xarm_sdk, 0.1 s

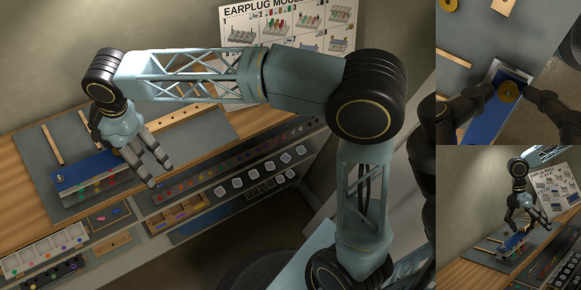R 642 178 110, 0 0 -100, -99 -13 0, 37, tips 0 -31 176, 30 125 157, 0 29 178, -30 125 157. Camera 187 508 1108, 25 -44 -86, -74 -66 12
arm.set_servo_cartesian([642.0, 177.8, 109.8, 179.9, 0.1, -82.4])
arm.set_gripper_position(206)
arm.move_thumb(0.0, -31.0, 175.8)
arm.move_index(30.3, 124.8, 156.8)
arm.move_middle(0.0, 29.2, 177.8)
arm.move_ring(-30.3, 124.5, 157.0)

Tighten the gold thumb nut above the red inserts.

arm.set_servo_cartesian([642.0, 177.7, 110.1, 179.9, 0.1, -82.5])
arm.set_gripper_position(161)
arm.move_thumb(0.0, -26.0, 175.9)
arm.move_index(30.3, 124.7, 157.1)
arm.move_middle(0.0, 25.2, 177.8)
arm.move_ring(-30.3, 124.3, 156.8)
